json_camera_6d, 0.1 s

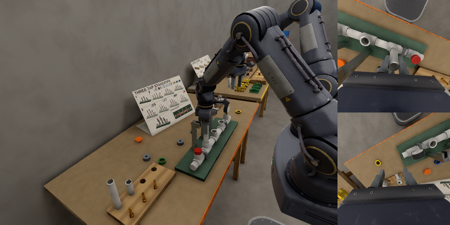R 416 -162 1098, 9 89 45, -81 32 -48, 52. L 176 82 848, 10 89 44, -32 45 -83, 24. Base. Camera 628, -9 -89 -45
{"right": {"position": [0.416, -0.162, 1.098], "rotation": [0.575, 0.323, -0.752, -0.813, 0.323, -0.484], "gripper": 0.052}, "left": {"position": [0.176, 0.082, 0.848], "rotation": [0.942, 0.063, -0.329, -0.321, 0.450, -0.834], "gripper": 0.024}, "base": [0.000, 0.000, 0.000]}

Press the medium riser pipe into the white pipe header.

{"right": {"position": [0.416, -0.162, 1.098], "rotation": [0.575, 0.323, -0.751, -0.813, 0.323, -0.484], "gripper": 0.052}, "left": {"position": [0.176, 0.087, 0.851], "rotation": [0.942, 0.063, -0.329, -0.321, 0.452, -0.832], "gripper": 0.014}, "base": [0.000, 0.000, 0.000]}
